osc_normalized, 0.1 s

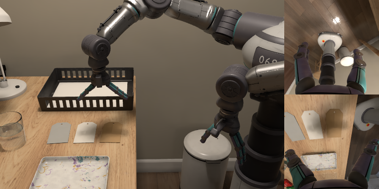R 367 -380 127, -4 4 -100, -72 69 5, 83, tips 0 -72 80, 8 70 83, -8 70 83. L 325 -5 136, 0 0 -100, 0 -100 0, 83, tips 0 50 96, 8 -49 97, -8 -49 97. Camera 807 200 558, -63 -60 -49, -69 72 0

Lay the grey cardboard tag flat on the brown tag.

[0.002, -0.002, -0.058, 0.000, 0.000, 0.000, -1.00, 0.000, 0.000, 0.000, 0.000, 0.000, 0.000, 0.000, 0.000, 0.000, 0.003, -0.001, -0.058, 0.000, 0.000, 0.000, -1.00, 0.000, 0.000, 0.000, 0.000, 0.000, 0.000, 0.000, 0.000, 0.000]
